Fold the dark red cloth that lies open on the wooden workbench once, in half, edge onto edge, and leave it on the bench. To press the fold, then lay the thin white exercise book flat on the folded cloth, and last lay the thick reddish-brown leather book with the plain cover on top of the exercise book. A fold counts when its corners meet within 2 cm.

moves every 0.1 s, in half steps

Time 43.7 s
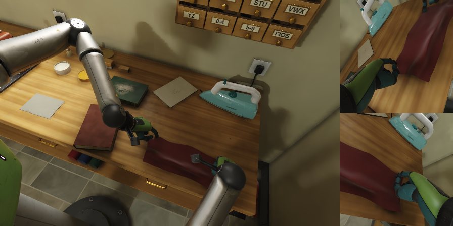C553 R554668308493599488549514586000t533578594i530611621m505540564r490538559l478538555e495616227 L481670346490599492420487442000t533422594i529389621m506460564r490462558l478462554e424588403

R517506492 Li499503501
R515506491
R512504492
R512504492i498498501
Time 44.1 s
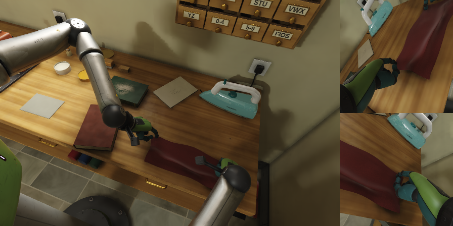C553 R556668307493599488549514586000t533578594i530611621m505540564r490538559l478538555e495615228 L481670346490599492420487442000t533422594i529389621m506460564r490462558l478462554e424588403

R511504494
Li499504502
R504506495i497498501
hold
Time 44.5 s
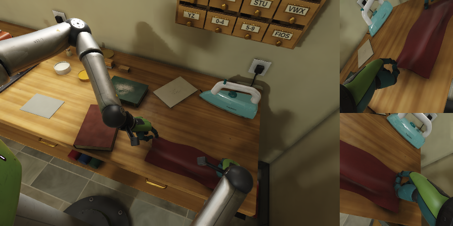C553 R557668307493599488548514586000t533578594i529610621m505540564r490538559l478538555e495615229 L481670346490599492420488442000t533422594i529390621m506460564r490462558l478462554e424588403

hold
hold
hold
R502488496i497498501 L501494507
R500472496 L505478513i499504501
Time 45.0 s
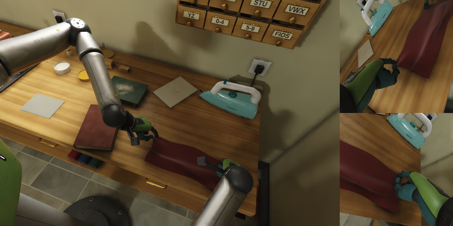C553 R557667307493599488549515586000t533578594i528609621m505540564r490538559l478538555e495615229 L481669346490599492420487442000t533422594i529391622m506460564r490462558l478462554e424588403

R494460504503500499500i500499501 L511460529
R484454515506496496500i502501500 L517452545i500498499
R470454526511490494500i502501499 L526464567504500495500i501497499e465472519
R460456534517486492500 L534482584507500490500e462482520
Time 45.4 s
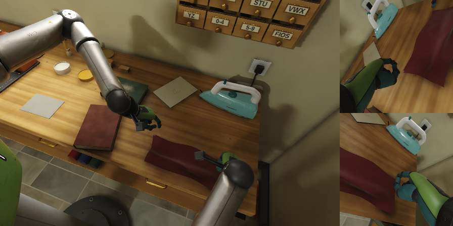C553 R554658310496600492546509588000t533578594i528609622m505540564r490538559l478538555e496613225 L485661356490599493420488441000t533422594i528392622m506460564r490462558l478462554e418582406

R464468530516488494500 L536492589508500488500e461492517
R477478522511492496500 L535496587510500487500i500499500e467496515
R489490510 L531496585510500487500
L528496579508500488500
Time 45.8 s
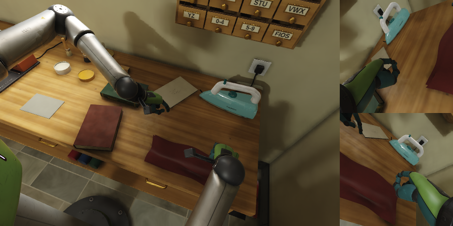C553 R549652315500600500540500592000t533578594i528610621m505540564r490538559l478538555e495615222 L493660375499600499419499441000t533422594i529390622m506460564r490462558l478462554e410581410

R500500500502500501500 L523498561506500492500
L516500542505500494500
R501502498500500500500 L508500521
L501500507
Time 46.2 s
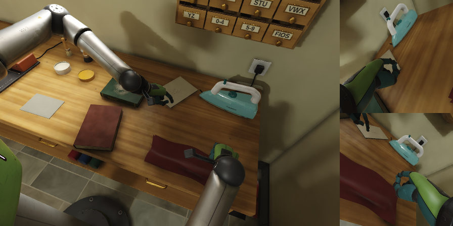C553 R549652315500600501540499592000t533578594i528610621m505540564r490538559l478538555e495615222 L497659385504600503419504441000t533422594i529390622m506460564r490462558l478462554e407582411

R500500500
hold
L501500503
L508500517
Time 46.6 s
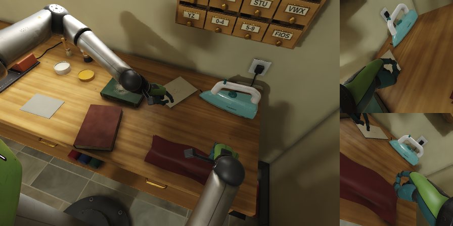C553 R549652315500600501540500592000t533578594i528610621m505540564r490538559l478538555e495615222 L497659386504600503419505441000t533422594i529390622m506460564r490462558l478462554e407582411

L516502538501498498500
L524504562504498495500e495496502
L530502580505500494500e496496500
L532500588505500494500e497500501
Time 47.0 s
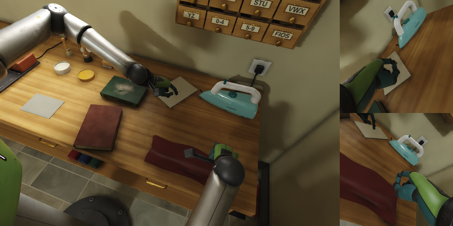C553 R549652315500600501540500592000t533578594i528610621m505540564r490538559l478538555e495615222 L503660400507600505420509441000t533422594i529390622m506460564r490462558l478462554e406581411

L532504589505498494500e500504500
L533506590505498494500e505506498
L534506588503500493500e511506496
L536504589503500493500
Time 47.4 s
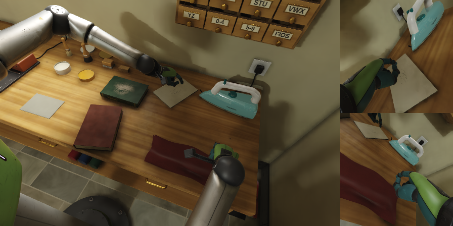C553 R549652315500600501540500592000t533578594i528610621m505540564r490538559l478538555e495615222 L511661420511599508421514441000t533422594i529390622m506460564r490462558l478462554e408582411

L536506589505498494500
L536510585504498495500
L535516578504498495500
L525516560
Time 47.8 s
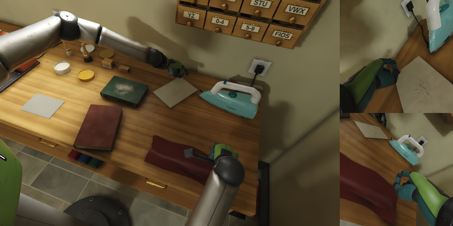C553 R549652315500600501540500592000t533578594i528610621m505540564r490538559l478538555e495615222 L518664438514598511422518440000t533422594i529390622m506460564r490462558l478462554e414586408

L513514539
L506508520
hold
hold
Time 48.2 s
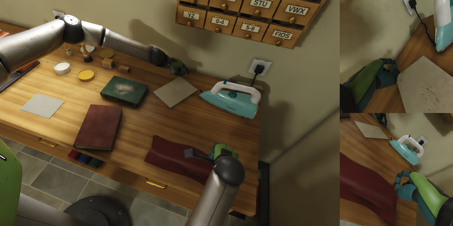C553 R549652315500600501540500592000t533578594i528610621m505540564r490538559l478538555e495615222 L520665442515598511422518440000t533422594i529390622m506460564r490462558l478462554e417588406

hold
L503522503
L504544506e521518488
L502548505
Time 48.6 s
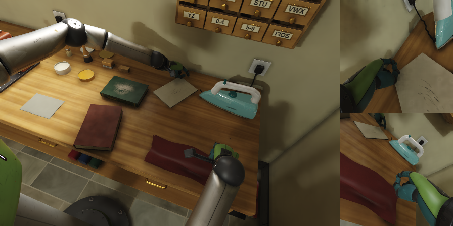C553 R549652315500600501540500592000t533578594i528610621m505540564r490538559l478538555e495615222 L520671443515598511422518440000t533422594i529390622m506460564r490462558l478462554e420590405

L496538498
L483520485500500500500
L469506471
L459500464
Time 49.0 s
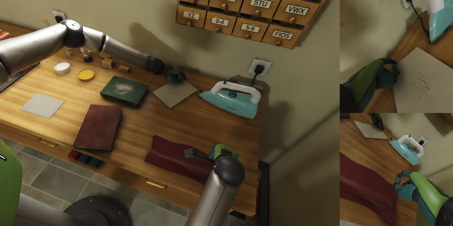C553 R549652315500600501540500592000t533578594i528610621m505540564r490538559l478538555e495615222 L515674439515598511422519440000t533422594i529389621m506460564r490462558l478462554e417592406

L457500458
L461500456
L464502455
L469502453e473492510
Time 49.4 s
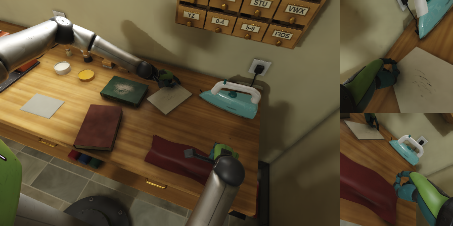C553 R549652315500600501540500592000t533578594i528610621m505540564r490538559l478538555e495615222 L507675429515598512422519440000t533422594i529389621m506460564r490462558l478462554e407591410

L473500453
L481500454i500501500
L487498461
L495484478i500501500
